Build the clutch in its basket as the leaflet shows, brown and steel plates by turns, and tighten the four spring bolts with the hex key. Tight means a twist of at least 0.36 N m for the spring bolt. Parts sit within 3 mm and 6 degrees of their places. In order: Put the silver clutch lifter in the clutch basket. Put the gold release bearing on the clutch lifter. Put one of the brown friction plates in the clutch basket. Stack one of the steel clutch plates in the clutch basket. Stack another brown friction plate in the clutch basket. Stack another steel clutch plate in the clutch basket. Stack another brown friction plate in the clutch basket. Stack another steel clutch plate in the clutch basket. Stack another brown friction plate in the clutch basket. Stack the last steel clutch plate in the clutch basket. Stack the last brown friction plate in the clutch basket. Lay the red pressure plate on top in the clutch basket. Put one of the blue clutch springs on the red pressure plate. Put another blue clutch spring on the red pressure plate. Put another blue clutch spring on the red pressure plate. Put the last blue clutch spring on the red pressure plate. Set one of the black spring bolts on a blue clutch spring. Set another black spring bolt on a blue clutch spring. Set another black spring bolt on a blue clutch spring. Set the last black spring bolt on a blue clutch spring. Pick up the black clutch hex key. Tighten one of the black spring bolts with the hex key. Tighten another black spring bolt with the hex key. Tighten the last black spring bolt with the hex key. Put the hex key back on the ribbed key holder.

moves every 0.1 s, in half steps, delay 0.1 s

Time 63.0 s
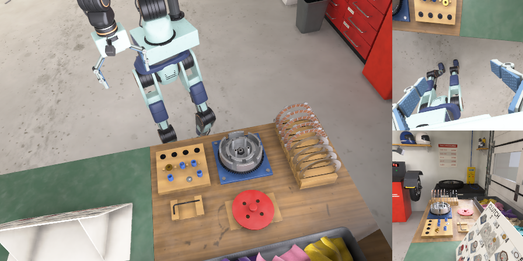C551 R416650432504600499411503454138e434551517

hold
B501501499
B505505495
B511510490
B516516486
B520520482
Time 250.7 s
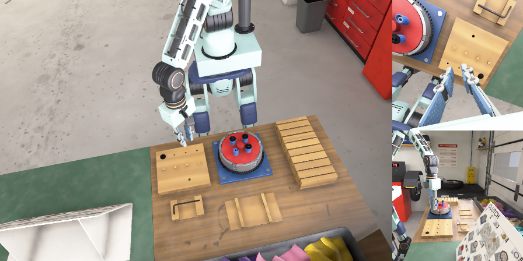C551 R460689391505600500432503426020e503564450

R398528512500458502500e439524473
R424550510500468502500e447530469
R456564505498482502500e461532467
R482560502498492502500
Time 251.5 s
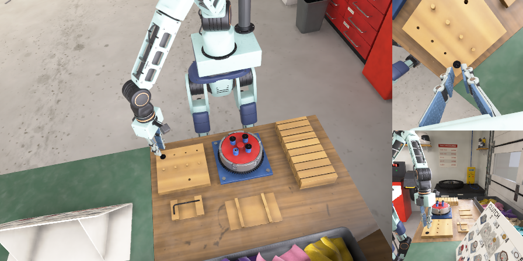C551 R437706394504600501461503408020e485574439

hold
R502500500
hold
R500502500
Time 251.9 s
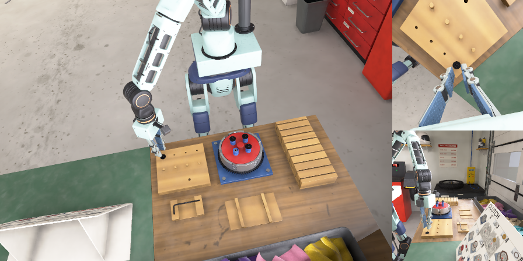C551 R437707394503600501461502408020e485575439

R500514502
R500528502
R502536502
R502534502
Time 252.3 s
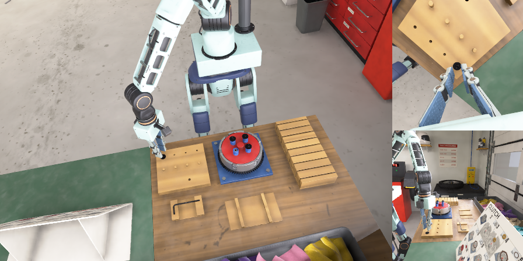C551 R437710394503600501461502408020e484576437

R500524502
R500516500
hold
R502504500
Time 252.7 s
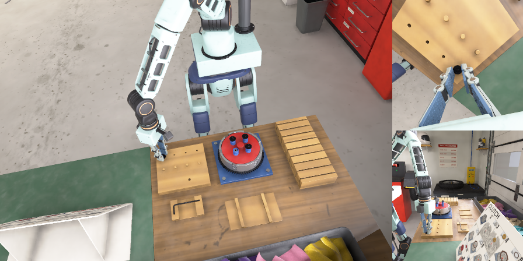C551 R438715394503600501461502408020e483579435

R502504500500500500490
R500502500500500500490
R500502500500500500490
hold
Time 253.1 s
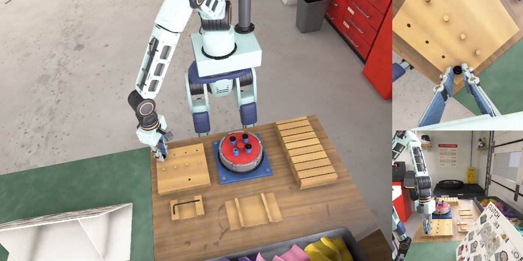C551 R438716394503600501461502408021e483579435

hold
R500506498500500500493
R500504498500500498493
R500504498500500500493
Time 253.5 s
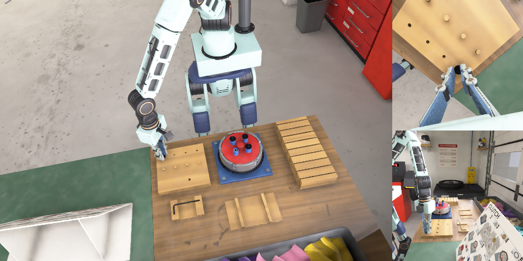C551 R438715394503600501461502408015e483579435

R500500498
R502482500
R502458500
R514430498500498500500
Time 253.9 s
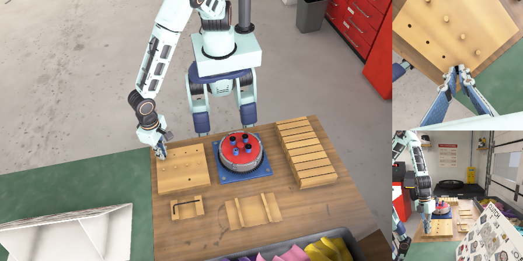C551 R438714394503600501461502408008e483578436

R526412497500494498500e539456539
R536420495502492500500e541460537
R540440493502494500500e535470531
R530464495502496500500
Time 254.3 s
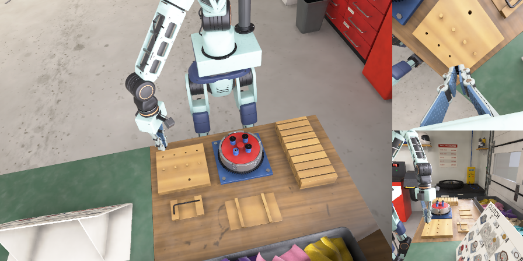C551 R443698393503600501464502407008e490569444

R520476496500496498500
R510490498
hold
hold
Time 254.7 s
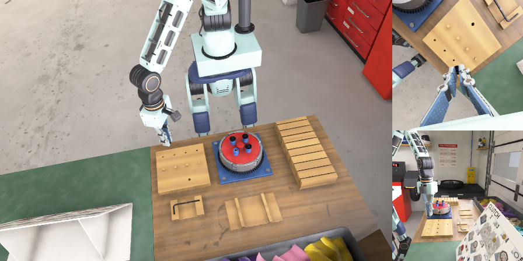C551 R448692393503600501467502406008e494566448

hold
R522498497500496500500
R548494493500490500500
R582490486500484502500
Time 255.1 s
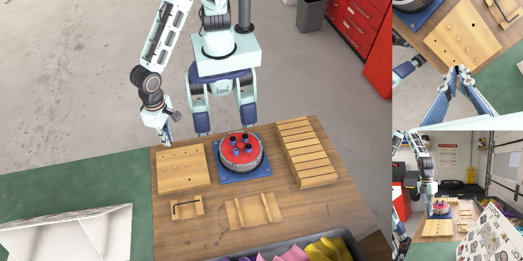C551 R450692392504600501468502405008e494566448

R606490481500480500500
R623490479502478500500
R627488479502478500500e554492517
R631488479500478500500
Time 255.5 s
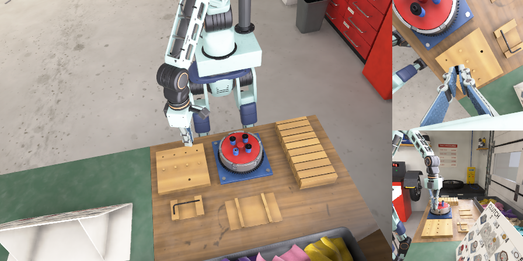C551 R472690389503600502481502402008e503563452

R625488479500478498500
R610488481500480498500
R592494484500482500500
R564510490500488498500
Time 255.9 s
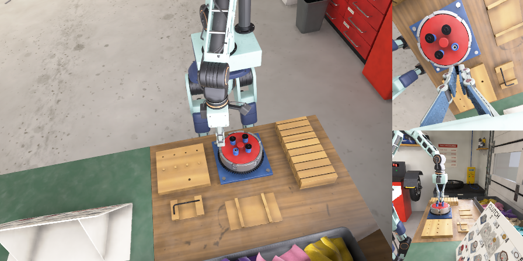C551 R499687385502600503498503400008e513562456

R532526497500494498500
R510526498
R502518500
R500510500
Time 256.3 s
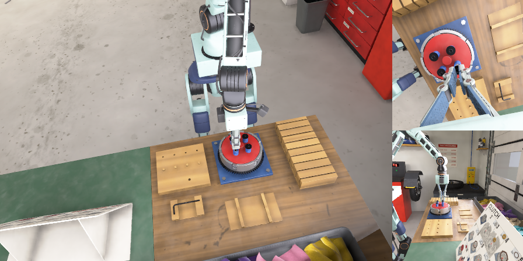C551 R509691383502600503504503400008e516563454

hold
hold
hold
R498504502
R498508502
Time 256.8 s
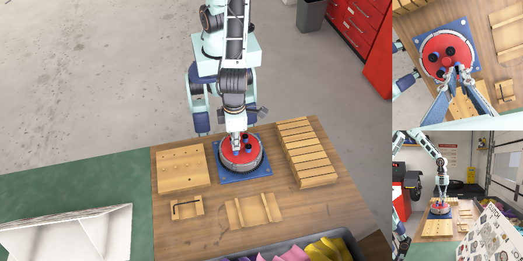C551 R509692383503600503504503400008e516564453

R498508500
R500506500
R500510500
R500516502
